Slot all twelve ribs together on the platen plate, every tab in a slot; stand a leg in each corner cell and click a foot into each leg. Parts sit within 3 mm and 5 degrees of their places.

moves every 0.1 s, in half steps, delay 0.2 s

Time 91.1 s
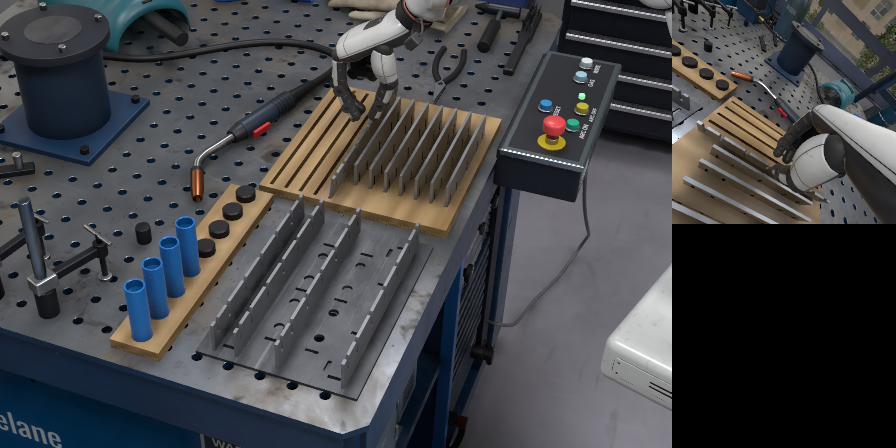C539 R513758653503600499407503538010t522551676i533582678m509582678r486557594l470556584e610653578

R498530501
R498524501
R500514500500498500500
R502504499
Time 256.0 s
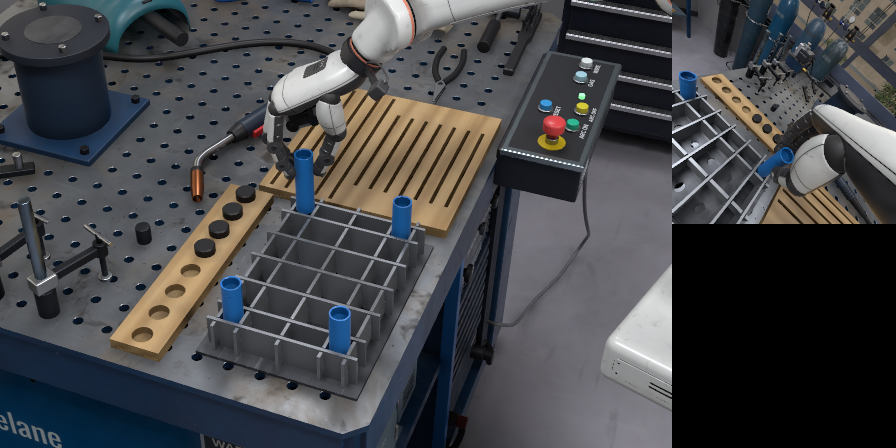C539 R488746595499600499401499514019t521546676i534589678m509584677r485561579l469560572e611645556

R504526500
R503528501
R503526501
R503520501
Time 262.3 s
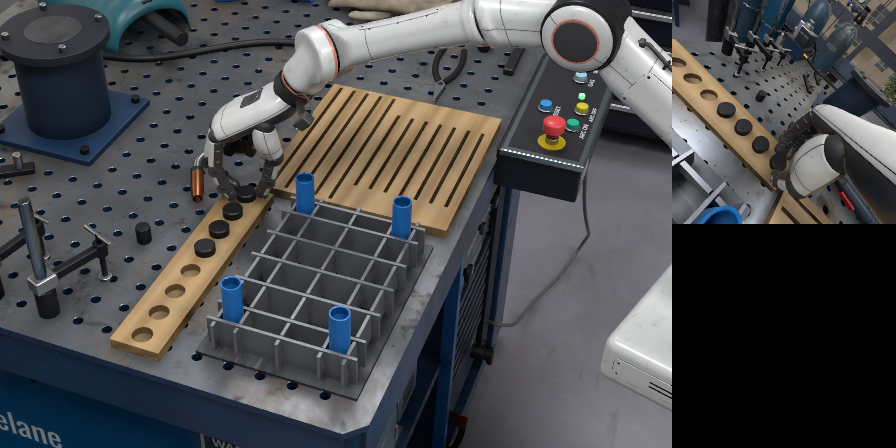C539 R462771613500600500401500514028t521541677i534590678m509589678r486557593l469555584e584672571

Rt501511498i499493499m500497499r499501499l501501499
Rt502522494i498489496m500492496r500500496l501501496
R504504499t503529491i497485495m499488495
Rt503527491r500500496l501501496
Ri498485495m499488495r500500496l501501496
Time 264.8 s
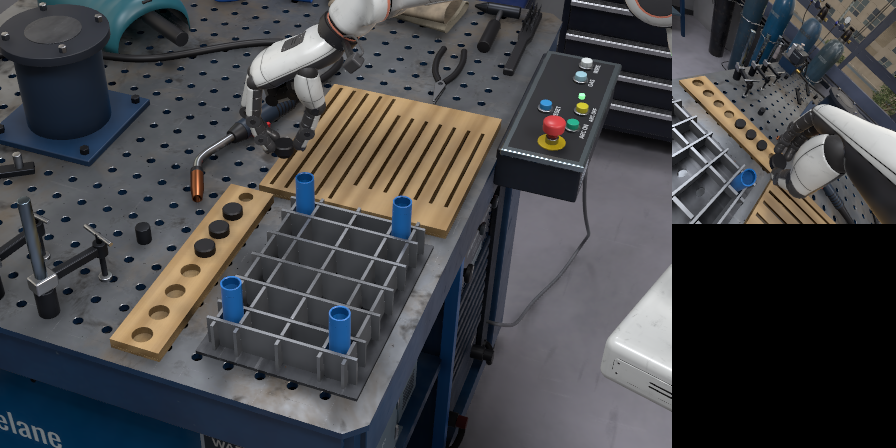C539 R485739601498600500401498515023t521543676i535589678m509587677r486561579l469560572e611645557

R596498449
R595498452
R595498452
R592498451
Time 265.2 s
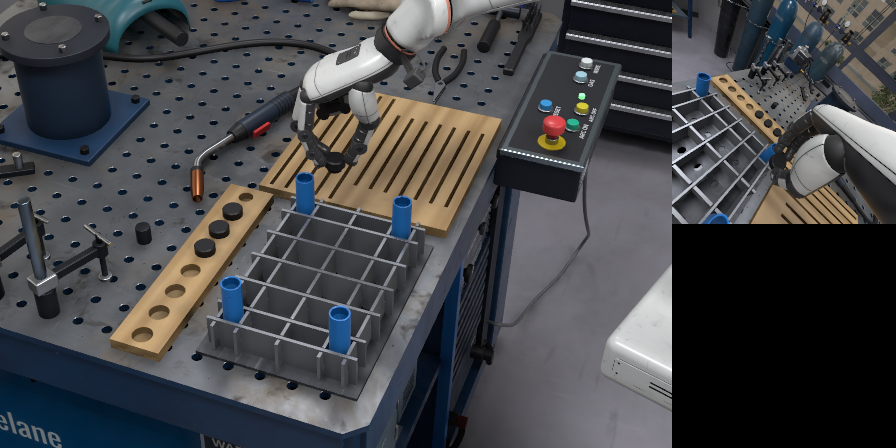C539 R505739591498600501401498515023t521543676i535589678m509587677r486561579l469560572e629637548

R580500458
R559506470
R536510483
R519514493
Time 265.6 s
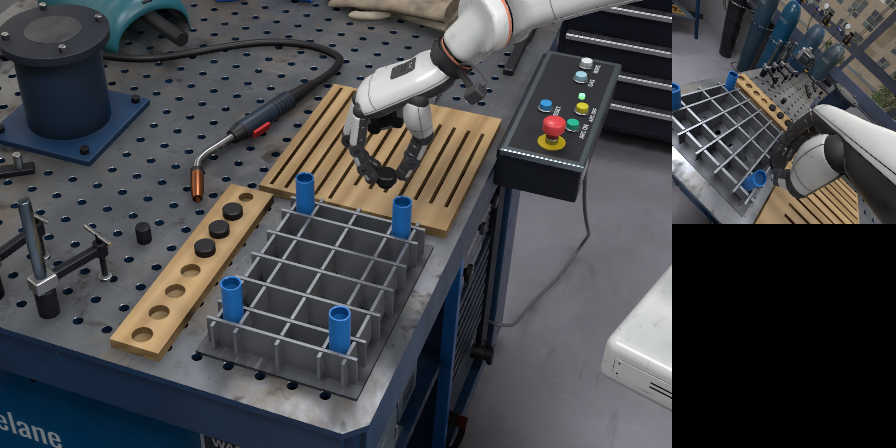C539 R523739581498600501401498515023t521543676i535589678m509587677r486561579l469560572e645635541

R507512497
R504510499t503520494i497487496m500493497
R503506501t503519495i497488496m500494497
R503504501
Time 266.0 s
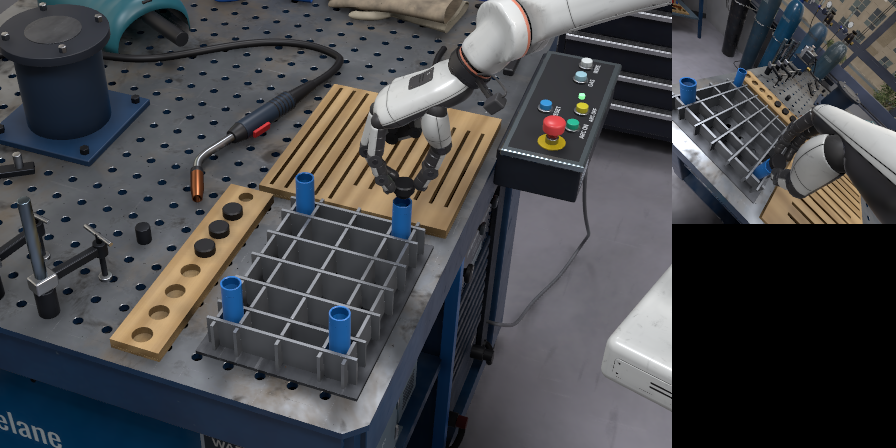C539 R527741579499600500401499514023t521543676i535589678m509587677r486561579l469560572e645635540

R503502501t503519495
hold
hold
hold
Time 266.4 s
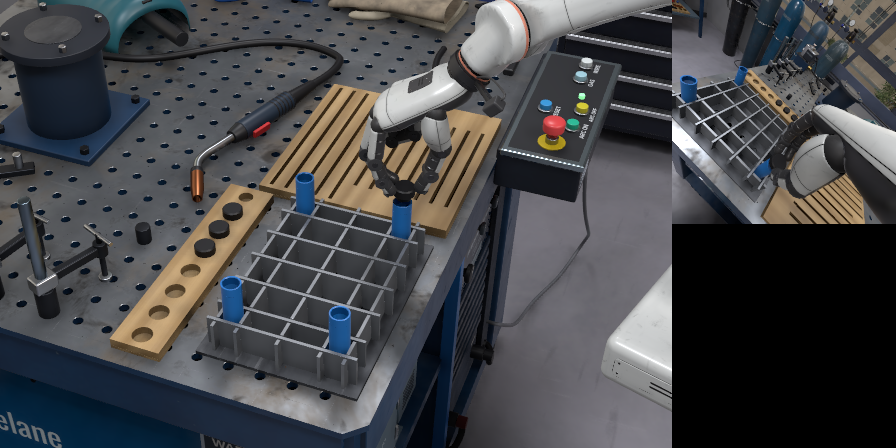C539 R527742579500600500401500514024t521543677i534589678m509587677r486561579l469560572e645635540

hold
hold
R500500500
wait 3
R501500502
R498502501
R500508500
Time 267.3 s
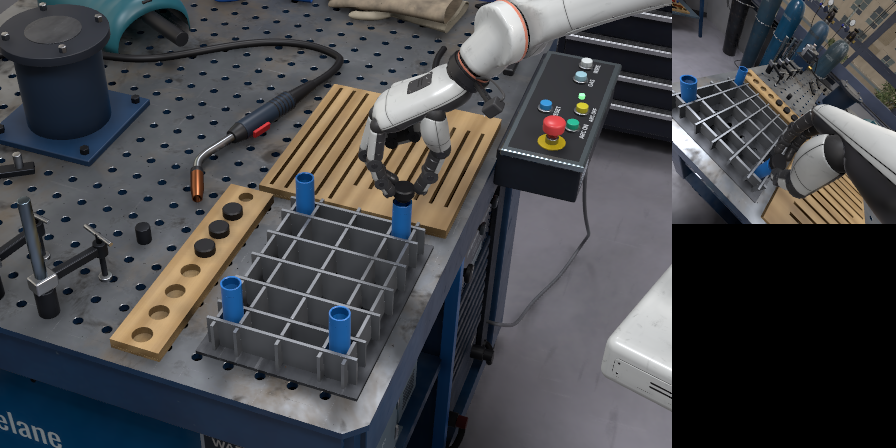C539 R526743579500600500401500514024t521543677i534589678m509587677r486561579l469560572e644635541

R502512499
R503514501
R503514501
R503514501
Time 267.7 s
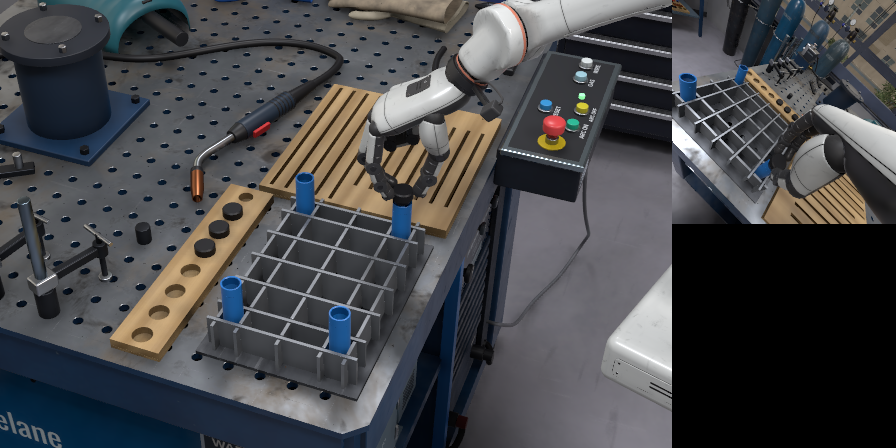C539 R526745579500600500401500514024t521543677i534589678m509587677r486561579l469560572e643635541

R503512501
R502516499t503522493i498487496m500493497
R502520499t504525492i497485495m500492497
R502524499t504528491i497484495m500491497
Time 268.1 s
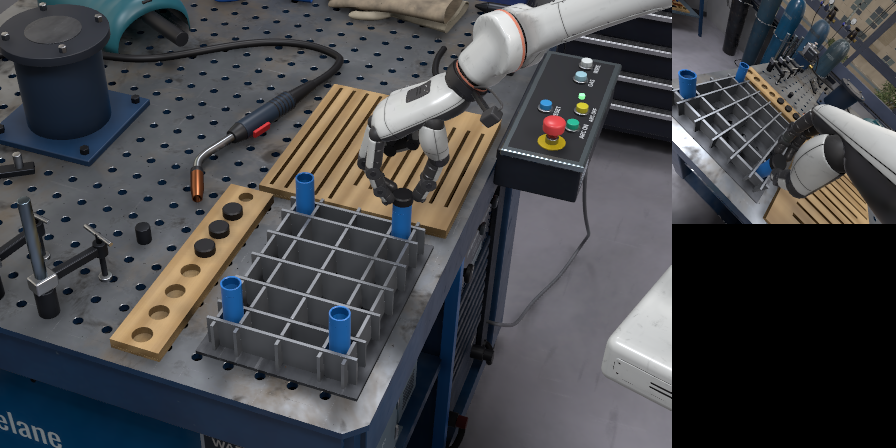C539 R526747580500600500401500514024t521543677i534589678m509587677r486561579l469560572e642635542

R504526499t503527491i497486496m500490496
hold
hold
hold
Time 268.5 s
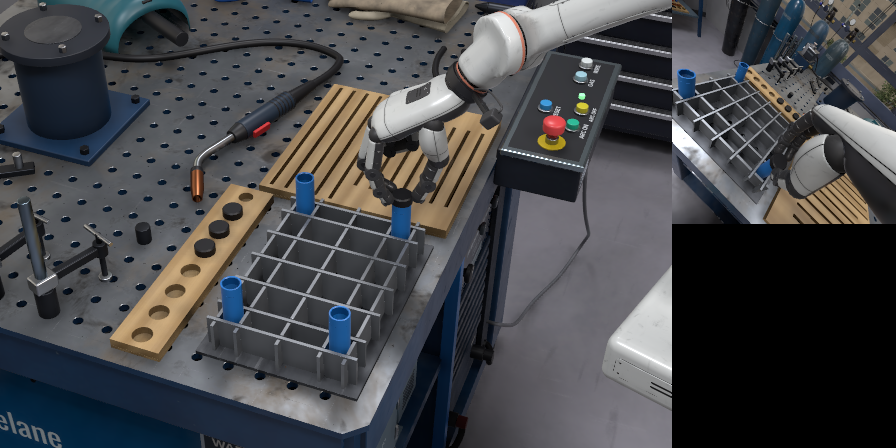C539 R526747580499600500401499514023t521543676i534588678m509586676r486561579l469560572e642635542

R504516499
R504508499t502521494i498489497m500492497
R502508499t501507498i499496499m500497499
Rt500499500i500501500m500501500
Rt500499500
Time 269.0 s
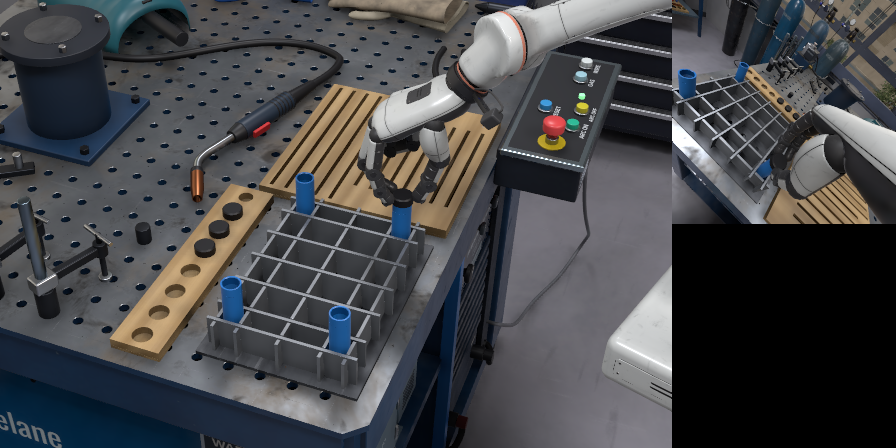C539 R526747580499600500401499514024t521543676i534589678m509587676r486561579l469560572e642635542

Rt500499500i500502500m500502500
Rt500498500i500502500m500502500
Rt500495500i500507500m500507500r500499502l500499502
Rt500492500i500509500m500512501l501496504
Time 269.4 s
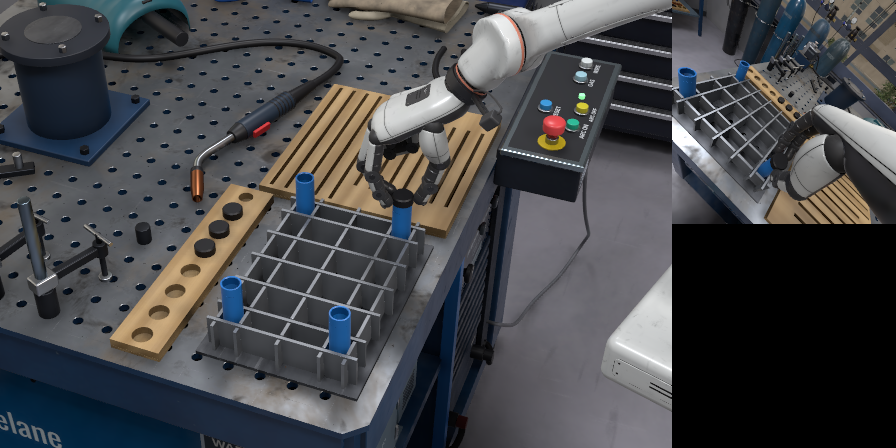C539 R526748580500600500401500514028t521540676i534591678m509588676r486561579l469560572e642635542

R503498501t501495500i499507500m500510501r500497508l500498506
Rm500505501r500498505l501498508
R503494501r500498509l501499507
R500476500r500499507l501499505
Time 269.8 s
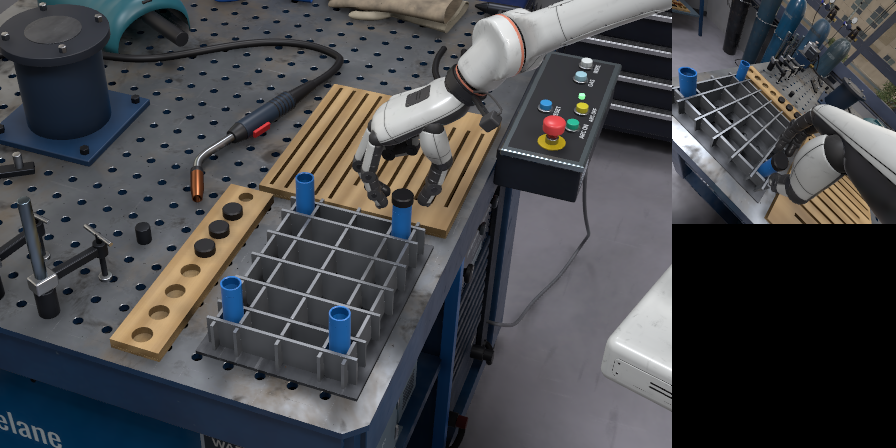C539 R526748580500600500401500514045t521533676i534600678m509600677r486559584l469557577e642635542

R494458500r500499506l501499503
R465454505l501500502
R435462510r500500502
R409478514
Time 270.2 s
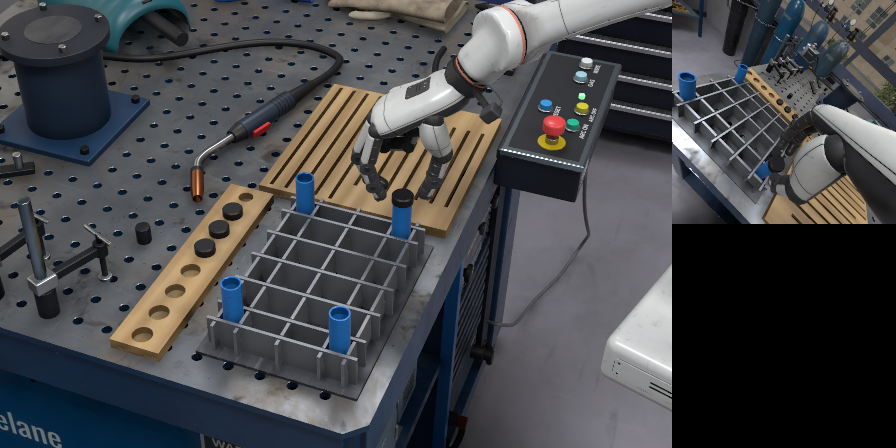C539 R525742580500600500401500514045t522533676i533600678m509600678r486557593l470555583e642635542

R399490516l500500501
R396498515
R398500514
R398500514
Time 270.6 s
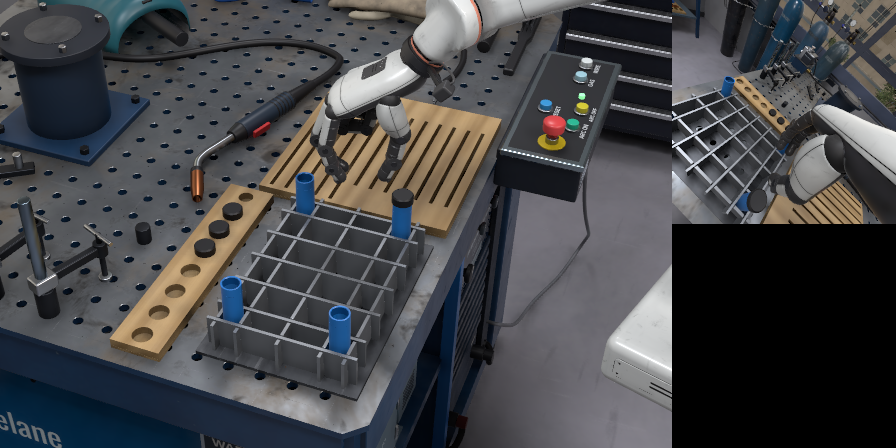C539 R505738583501600500401501514045t522533676i533600678m509600678r486557594l470556585e625638548

R396498515
R396498515
R396500515
R399506516
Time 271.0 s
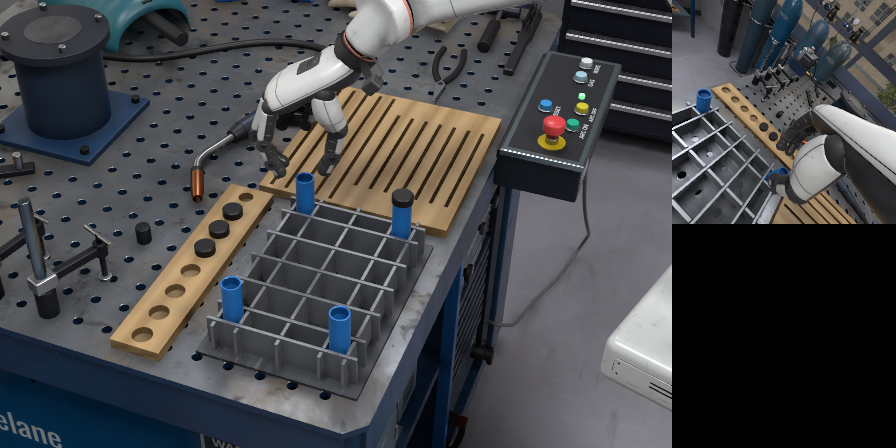C539 R482738586502600499401502514045t522533676i533600678m509600678r486557594l470556585e606647554

R403514515
R416542511
R437570510
R468584506
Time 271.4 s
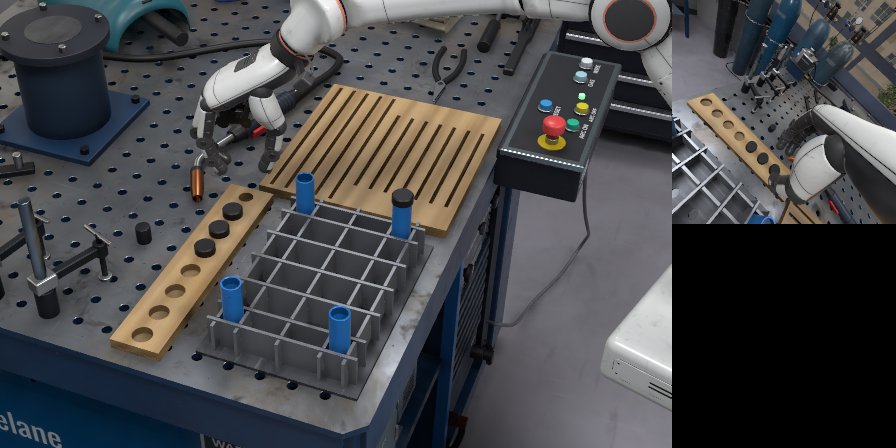C539 R460741589502600500401502514045t522533676i533600678m509600678r486557594l470556585e588662559

R490580502
R502562499
R504542500
R503526501
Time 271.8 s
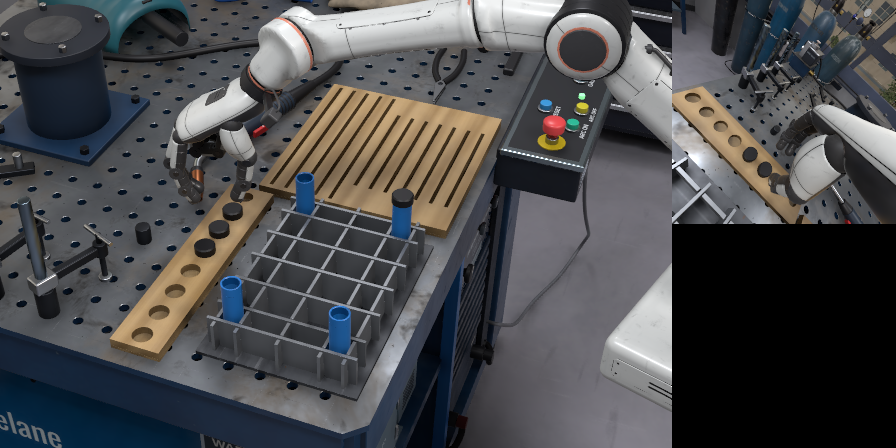C539 R453758590501600500401501514045t522533676i533600678m509600678r486557594l470556585e582669560

R503518501
R503508501
R504502500
hold
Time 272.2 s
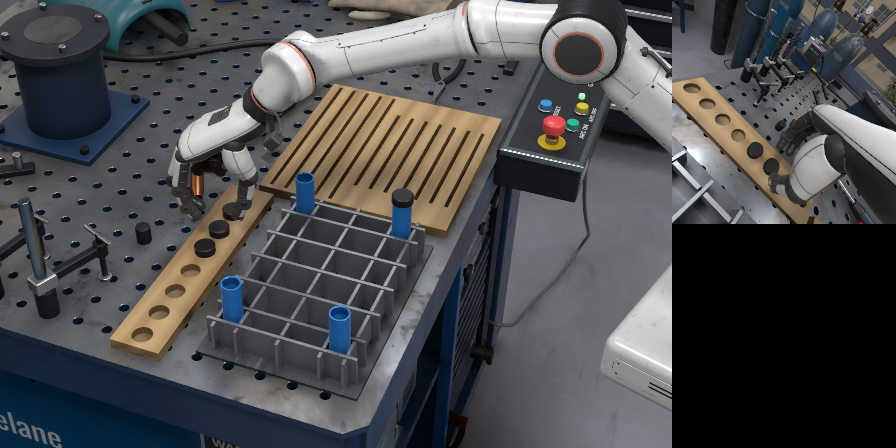C539 R453764590500600500401500514045t522533676i533600678m509600678r486557594l470556585e581670561

R503498501
hold
hold
R504512500
R504526500
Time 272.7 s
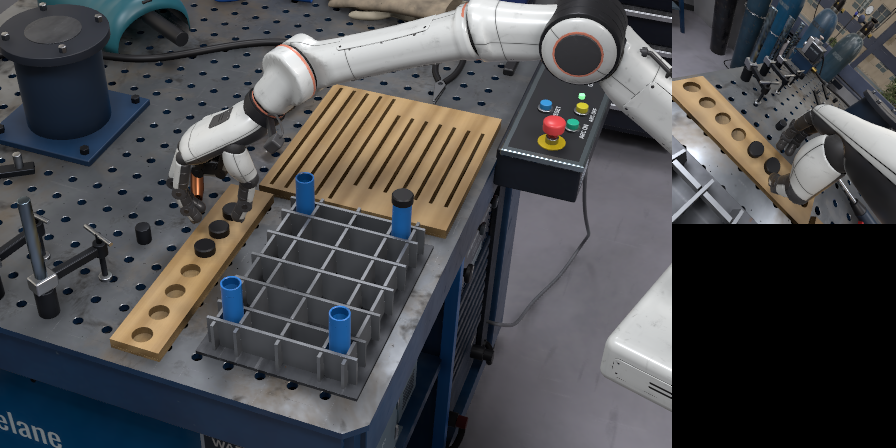C539 R453765590500600500401500514045t522533676i533600678m509600678r486557594l470556585e581670561

R504530500
R503522501
R504514500
R504508500
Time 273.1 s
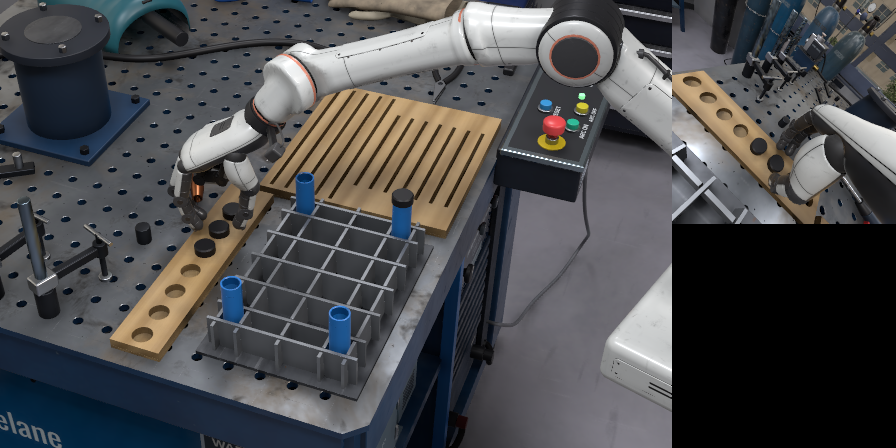C539 R453770590500600500401500514045t522533676i533600678m509600678r486557594l470556585e580672561

R504506500
hold
Rt500501500i500498500m500499500r500500499l500500499
Rt500509499i500495499m500496499r500500497l501500497
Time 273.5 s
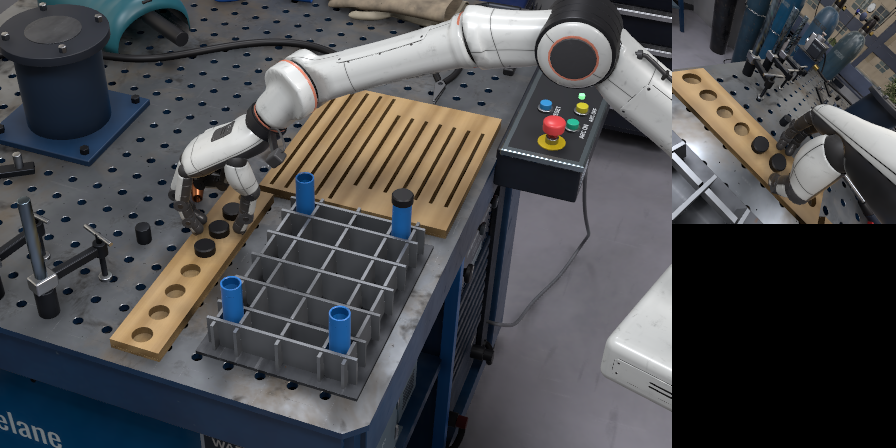C539 R453771590499600500401499514045t522533676i533599678m509599678r486557594l470556585e580672561

Rt501518496i499491498m500492497r500500496l501500496
Rt502526493i499486496m500488496r500500496l501501496
Rt502521494i499488497m500489497r500500496l501501496
Rt502518495i499490498r500500496l501501496
Rt502518495i499490498r500500496
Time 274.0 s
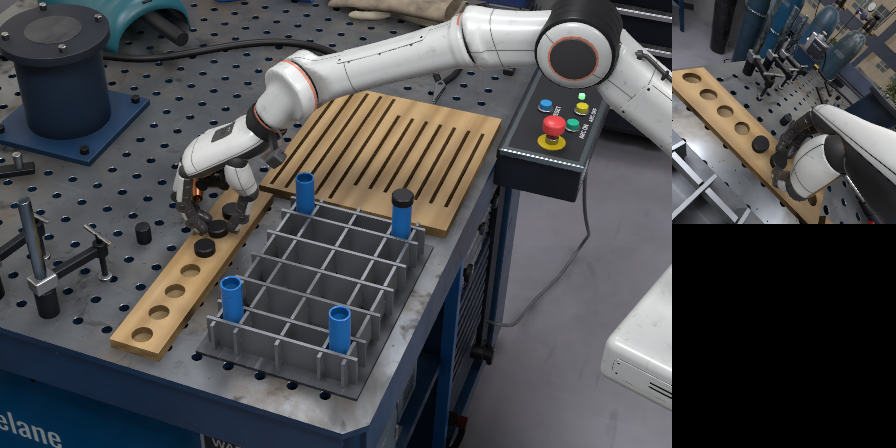C539 R453771590499600500401499514025t522545674i533593676m509590675r486557589l470556580e580672561

Rt502519495i499489498m500494499r500501496l500501497
Rt502520495i499488498r500501496l500501497
Rt502521494m500493498r499501496l500501497
R502502499
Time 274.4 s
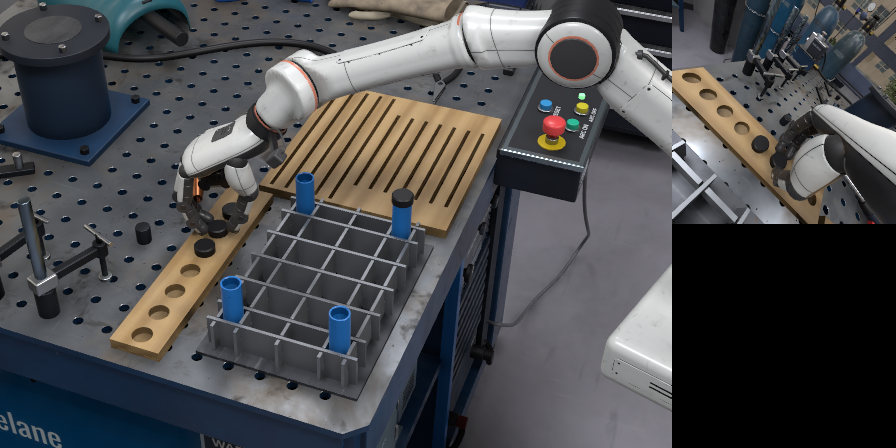C539 R453771590499600500401499514024t522545675i534592677m509589676r487558584l470558576e580672561

R504498499i498488497m499493498r499501497l500501498
R504488499
R502476499t504523493i498486496m499491497r500502498l500501498
R502456499
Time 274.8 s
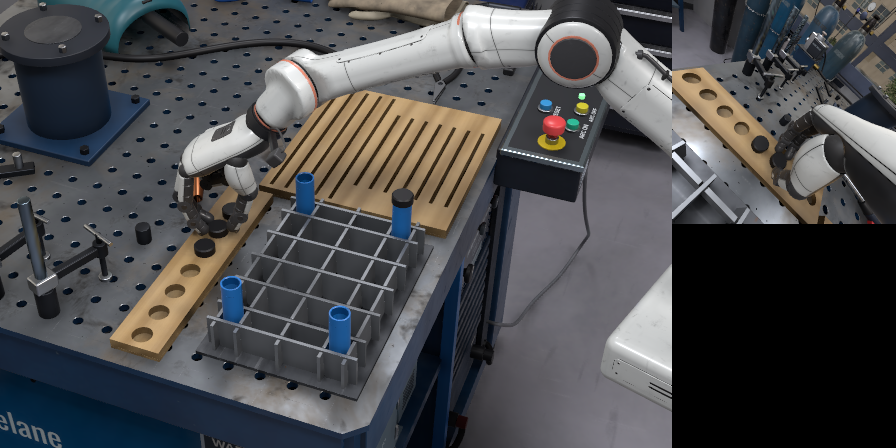C539 R453770590500600500401500514024t521545675i534592678m508589676r486558581l469559573e580671561

R502434499
R505414496i497484495r499502499
R509400490
R522402474
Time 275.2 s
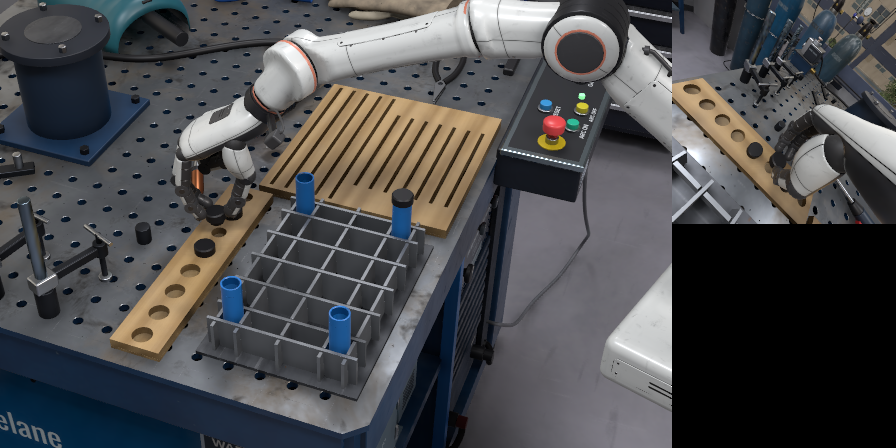C539 R453758590499600500401500514023t522546675i534592678m508588676r486560580l469559572e583667560

R537418451
R549444429
R559470415
R564488410
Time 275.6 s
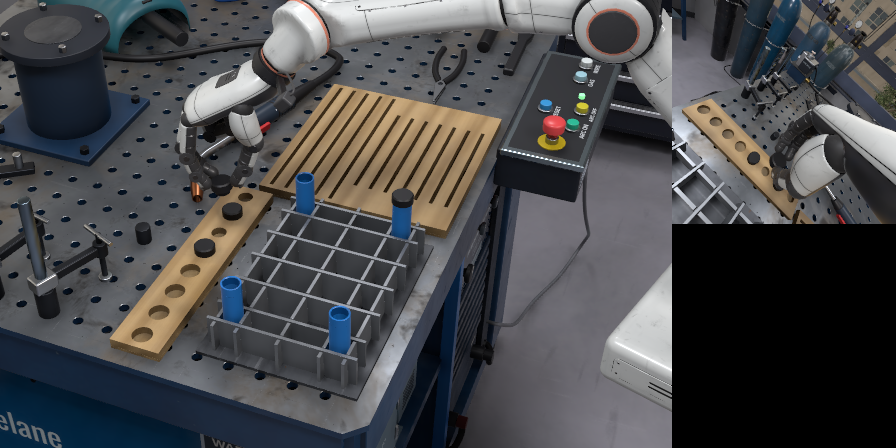C539 R460741580499600500401499515023t522546675i534592678m508588676r485561579l469559572e592656554

R564496410
R562498411
R564498410
R564498410
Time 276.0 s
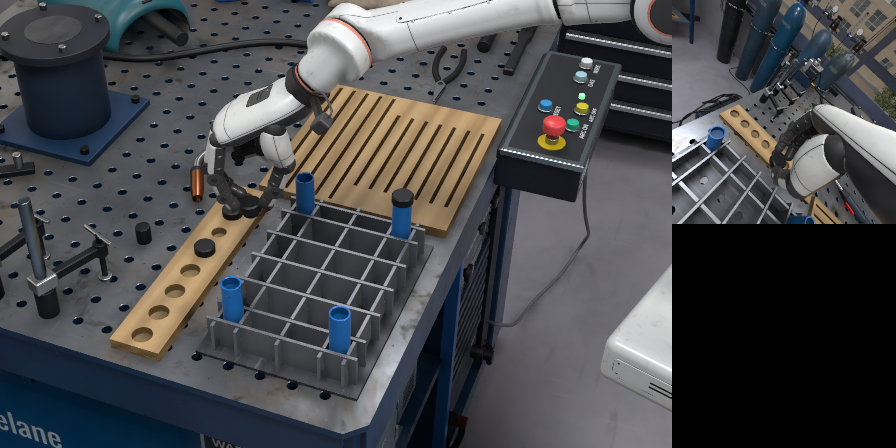C539 R473739561499600500401499515023t522546675i534592678m508588676r485561579l469559572e605646546

R564498410
R563498409
R564496410
R564498410
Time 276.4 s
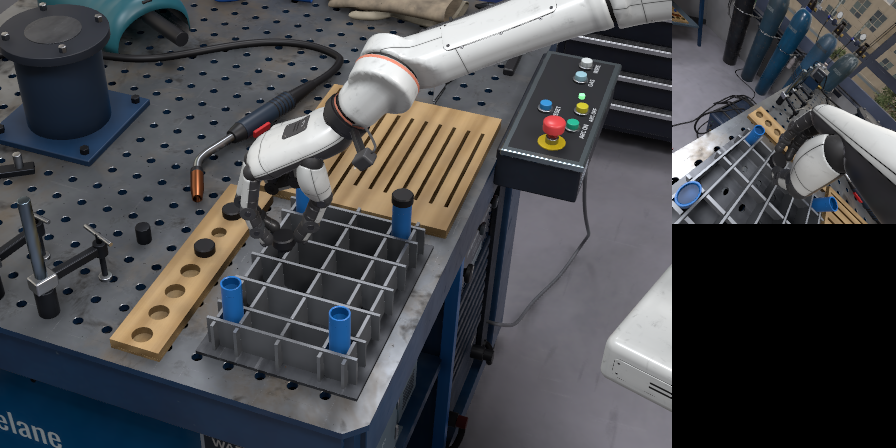C539 R486739541498600500401498515023t522546675i534592678m508588676r485561579l469559572e618640540

R561498414499500498500
R554500423
R542502443
R528508463
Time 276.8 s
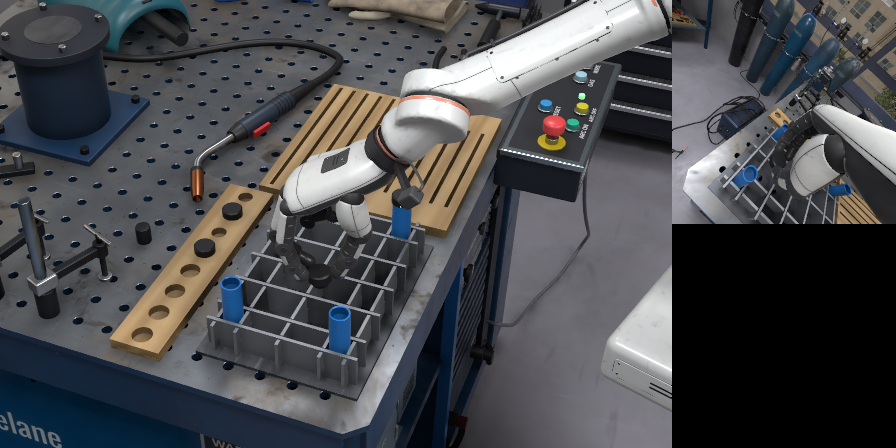C539 R499739523498600500401498515023t522546675i534592678m508588676r485561579l469559572e629637536

R514514482
R506514493
R504510499
R502506499
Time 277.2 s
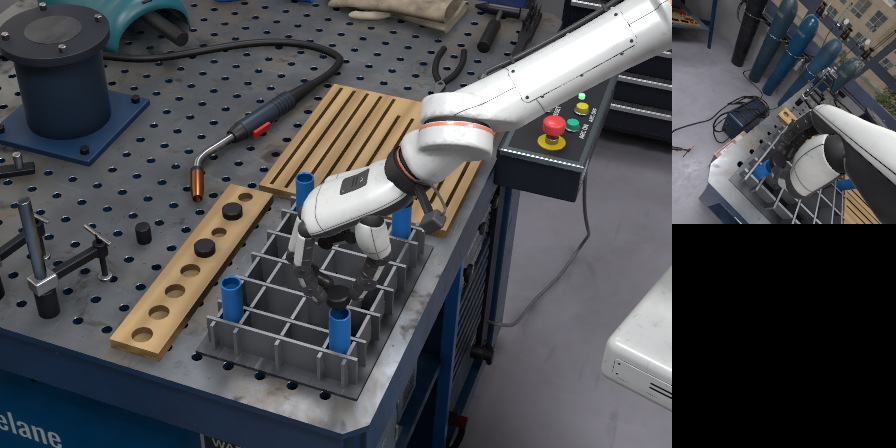C539 R503741518499600500401499515023t522546675i534592678m508588676r485561579l469559572e630637535

hold
R503502501
hold
R503498501
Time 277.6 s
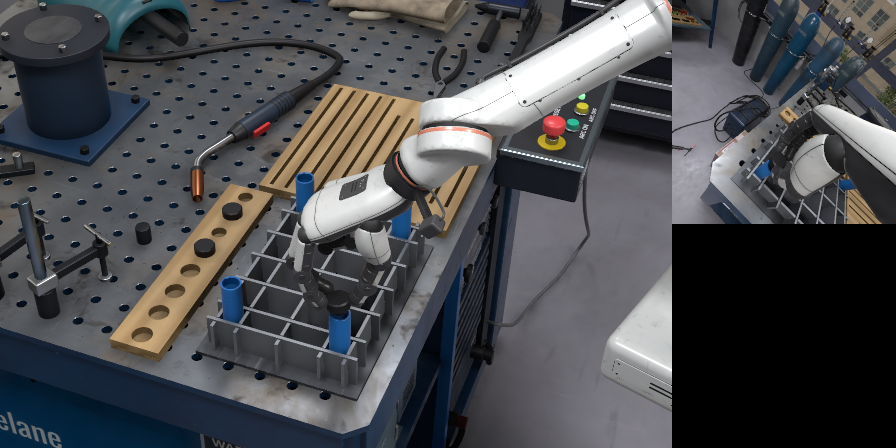C539 R503742518499600500401499515023t522546675i534592678m508588676r485561579l469559572e629637535

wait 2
R505500502
R506504504
R506508504
R503512503
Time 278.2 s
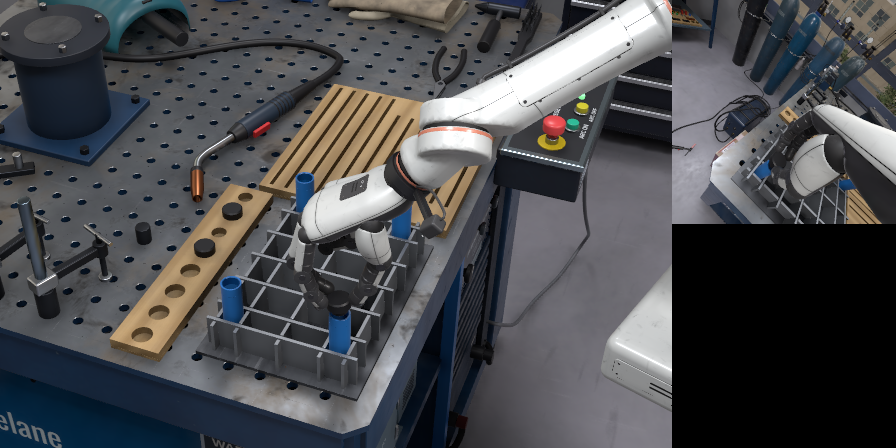C539 R503743518499600500401499515023t522546675i534592678m508588676r485561579l469559572e630637535

R503512501t505522493i497483495m501492497
R503512501
R503512501
R503512501
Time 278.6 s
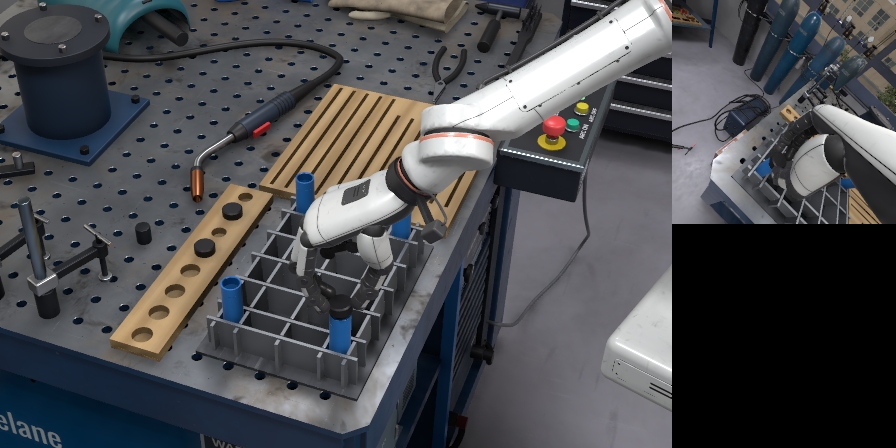C539 R503745518499600500401500515023t522545675i534592678m509588676r485561579l469559572e629637535

R504514500
R504518500
R504522500
R504524500
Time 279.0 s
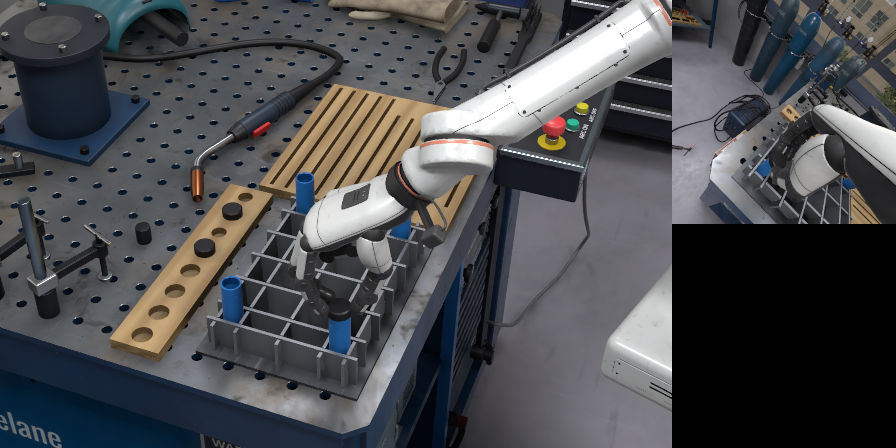C539 R503746518498600500401499515023t523545675i534592678m509587676r485561579l469559572e628637535

Rt501523493i498486496m499492498
R507524502
hold
hold
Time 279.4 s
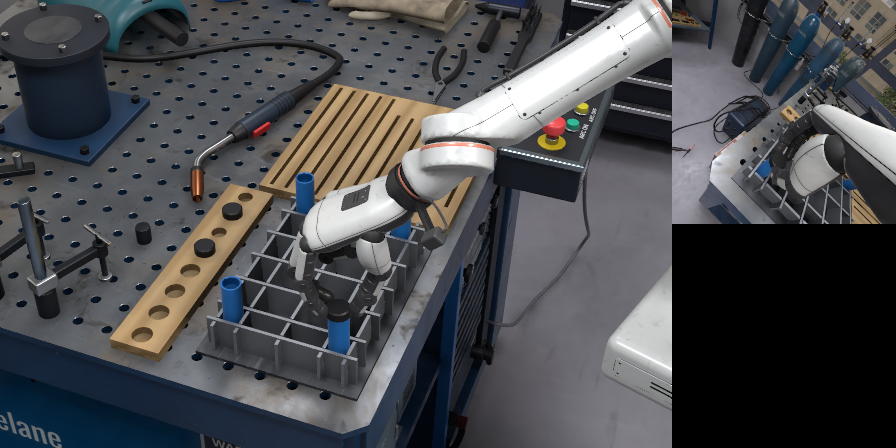C539 R503747518498600500401498514023t523545675i534591678m508587675r485561579l469559572e628637535

R507514502
R507506502t501518495i498490497m500494498
R504506500t500506498i499496499m500498499
Rt500499500i500501500m500501500
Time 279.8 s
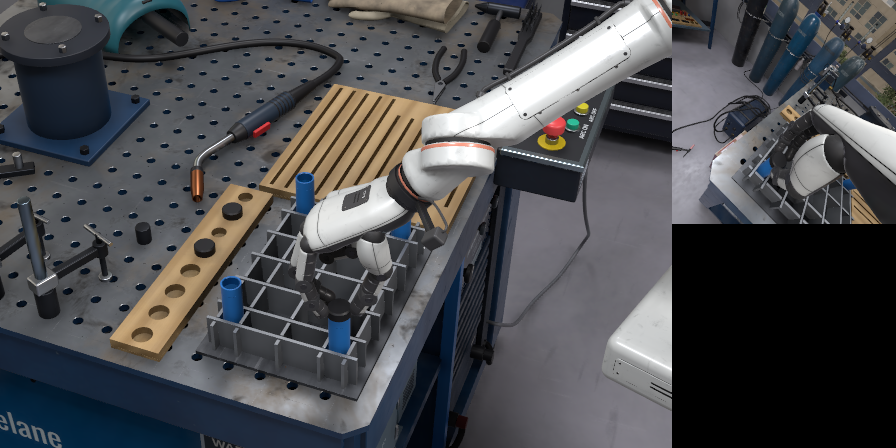C539 R503747518498600500401498515023t523545675i534591678m508587676r485561579l469559572e628637535

Rt500499500i500501500
Rt500499500i500502500m500502500
Rt500498500i500502500m500503500
Rt500494500i500506500m500507501r500499502l500499502
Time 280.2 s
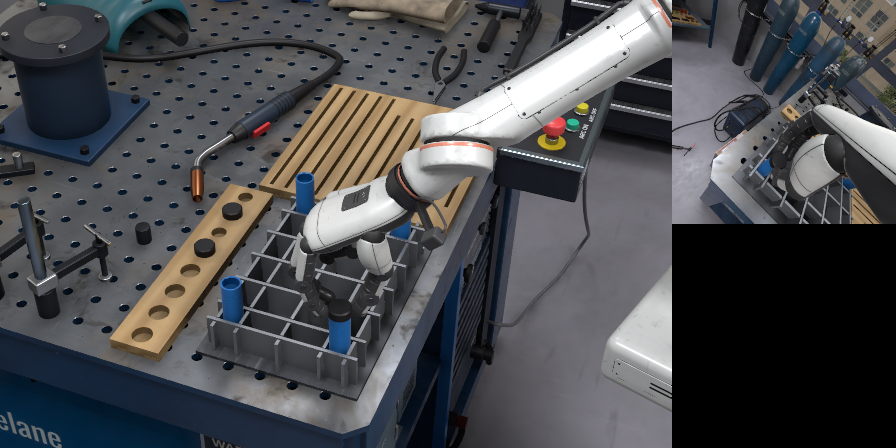C539 R503747518499600500401499515027t522542676i534593678m508588676r485561579l469559572e628637535

Rt500492501i500507500m501510502
Rt499494501i499504500r500497509l500499506
Rr500498506l501497509
R503494501t499499500r501496507
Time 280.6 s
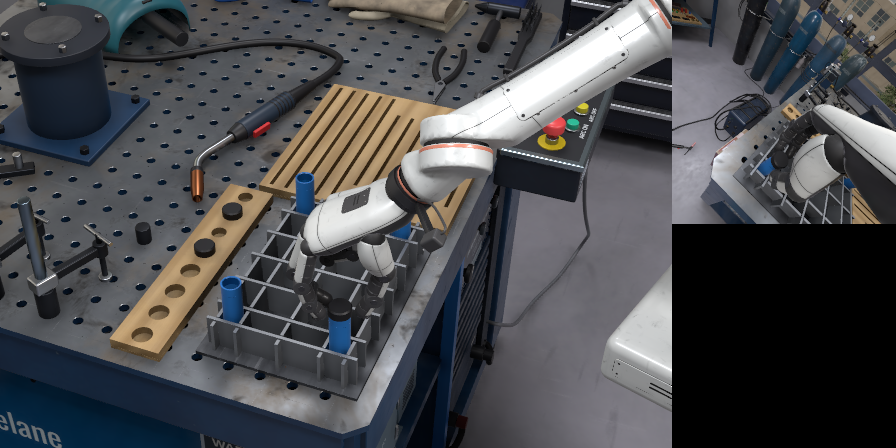C539 R503748518499600500401499515041t522536676i534600678m508596677r485560581l468558574e628637535

R501476502t500499500r501498505l501500504
R498458507l501500502
R485452532l501500502
R470460559r499501502
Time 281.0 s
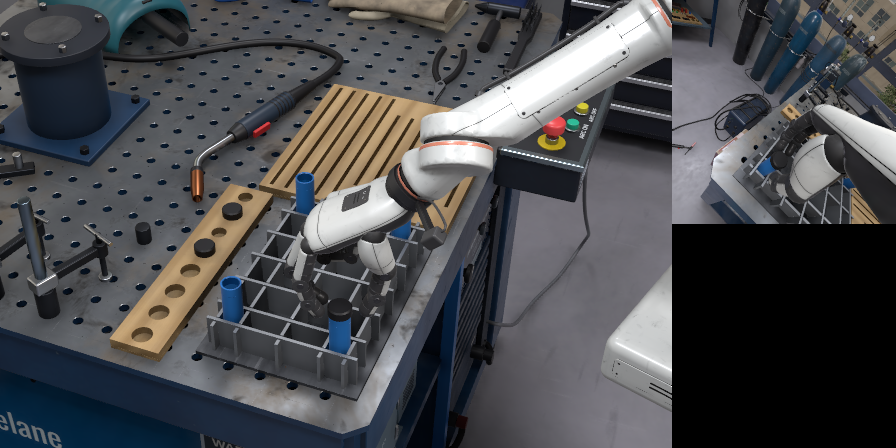C539 R503745518499600500401499515044t521534676i533600678m509599677r486556590l469556582e630637535

R459478581l500499502
R454492591r500501502
R453498594
R453498594
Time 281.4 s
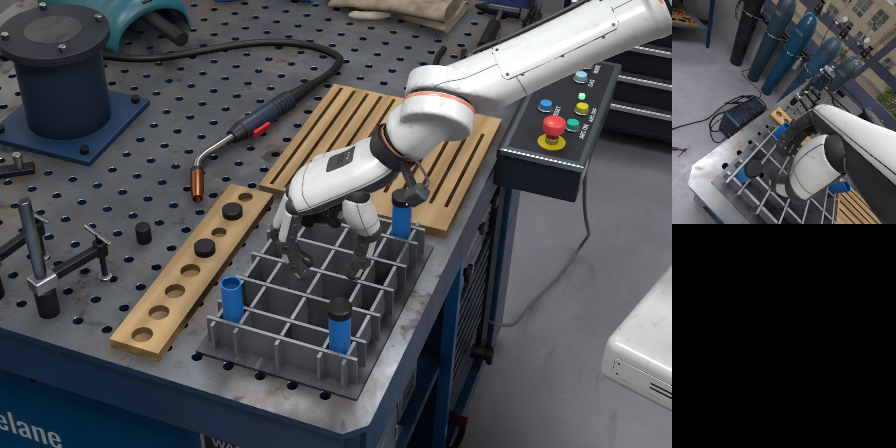C539 R496738532500600500401500514044t522534677i533600678m509599677r486556593l470556584e625638538

R454498596
R453498594
R453498594
R453498594
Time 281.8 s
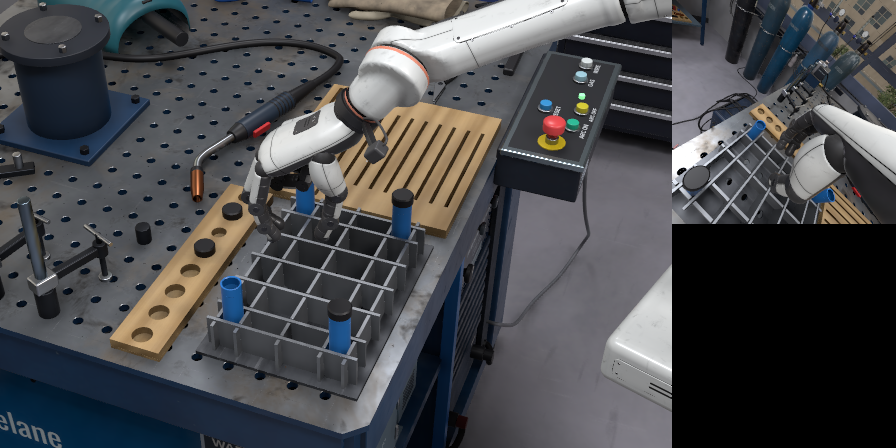C539 R485738552500600499401501514044t522534677i533600678m509599677r486557593l469555585e614642543

R455498593
R452498592
R452498592
R454500591
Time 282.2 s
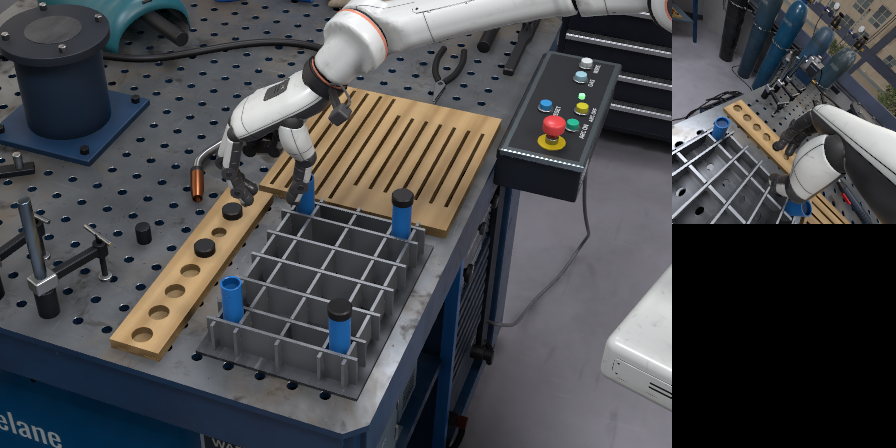C539 R474738572501600499401501514044t522534677i533600678m509599677r486557593l469555585e603648551

R455506593501500502500
R457518588
R464546572
R475572551
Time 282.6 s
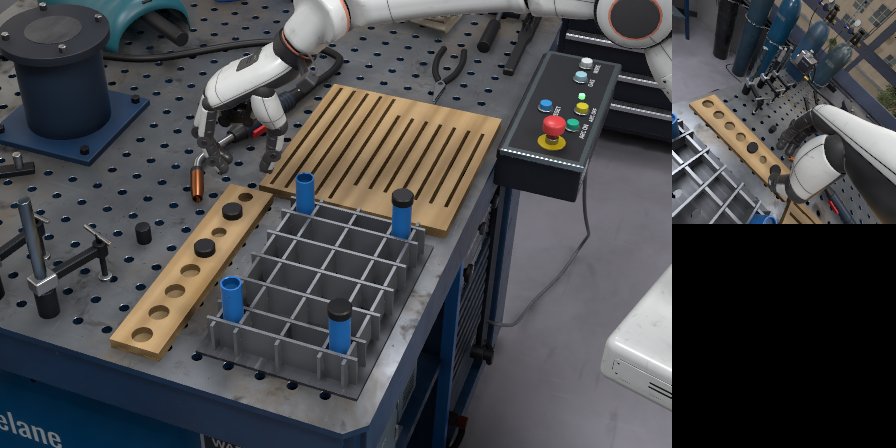C539 R463739592501600499401501514044t522534677i533600678m509599677r486557593l469555585e591660560

R489584526
R499580509
R504562499
R503542497
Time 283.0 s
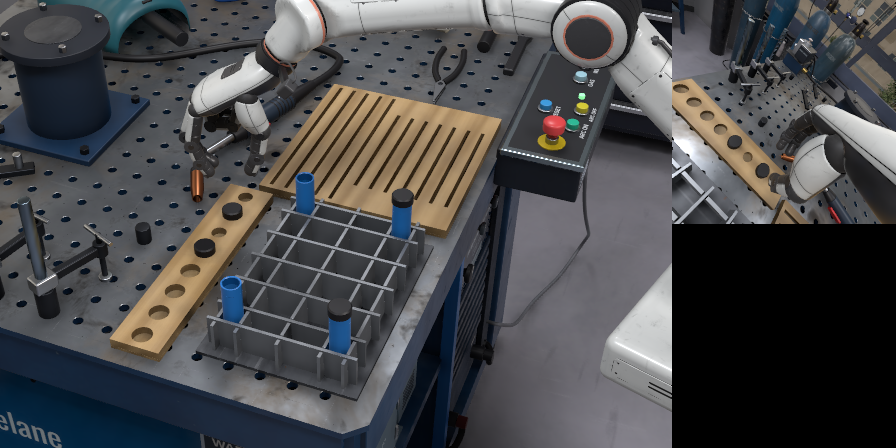C539 R458755602501600499401501514044t522534677i533600678m509599677r486557594l469555585e584668565

R504524499
R504516499
R502506499
R502504499
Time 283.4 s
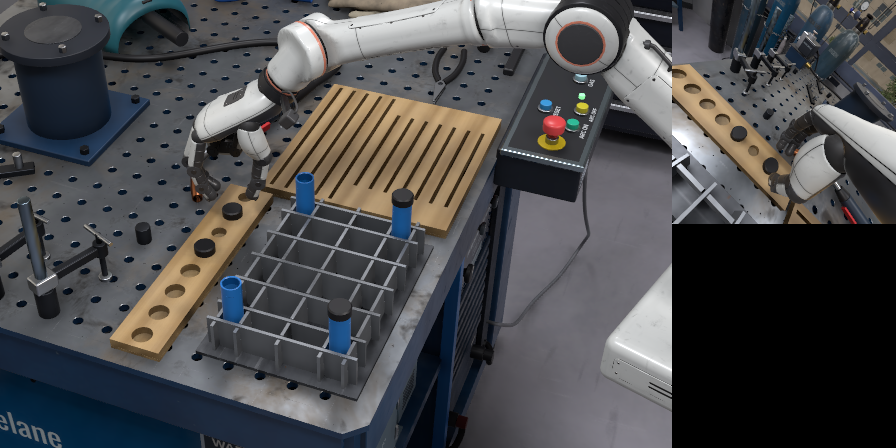C539 R458764602500600500401500514044t522534677i533600678m509599677r486557594l469555585e583669566

hold
hold
hold
hold
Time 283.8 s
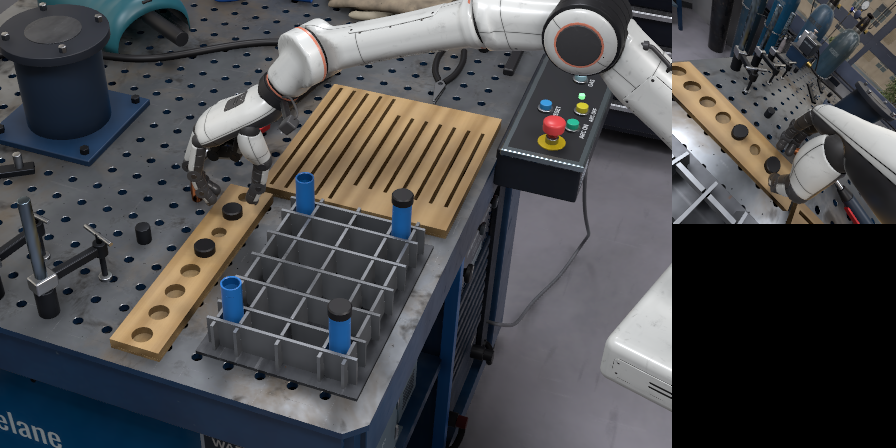C539 R458765602500600500401500514044t522534677i533600678m509599677r486557594l469555585e583670566

hold
R504496500
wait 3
R504512499
R504524499
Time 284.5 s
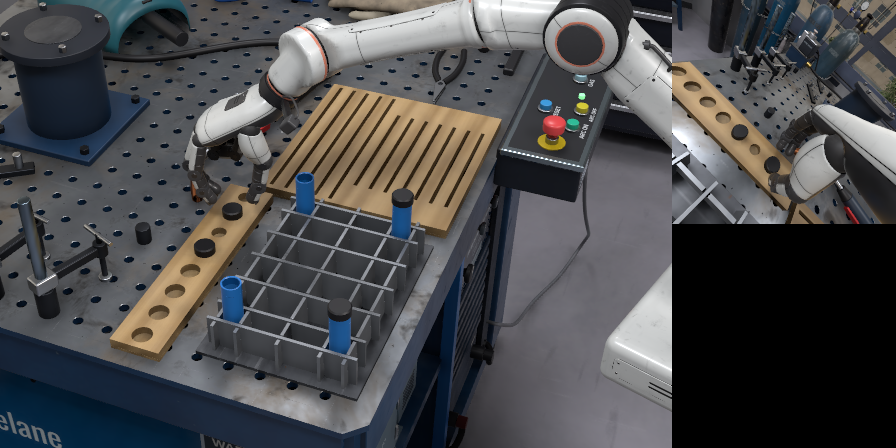C539 R458764602500600500401500514044t522534677i533600678m509599677r486557594l469555585e583669566

R504528500
R503520501
R503514501
R502508499
